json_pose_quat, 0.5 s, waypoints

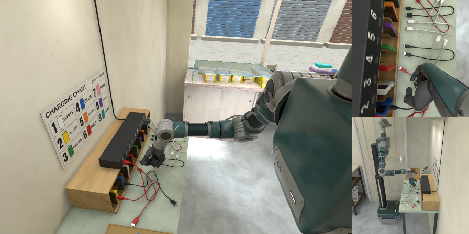R 489 -315 73, 56 50 -66, -24 -66 -71, 9, tips 18 30 106, 18 64 108, 6 44 74, -10 41 66, -21 39 60. Base. Camera 291 279 731, 9 -84 -54, -99 -12 3
{"arm": {"position": [0.489, -0.315, 0.073], "rotation": [0.343, -0.882, 0.224, -0.231], "gripper": 0.009, "thumb": [0.018, 0.030, 0.106], "index": [0.018, 0.064, 0.108], "middle": [0.006, 0.044, 0.074], "ring": [-0.010, 0.041, 0.066], "little": [-0.021, 0.039, 0.060]}, "base": [0.000, 0.000, 0.000]}

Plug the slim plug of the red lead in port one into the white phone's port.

{"arm": {"position": [0.494, -0.334, 0.046], "rotation": [0.071, -0.943, 0.184, -0.266], "index": [0.017, 0.064, 0.107], "middle": [0.006, 0.044, 0.075], "ring": [-0.010, 0.040, 0.066], "little": [-0.021, 0.039, 0.059]}, "base": [0.000, 0.000, 0.001]}
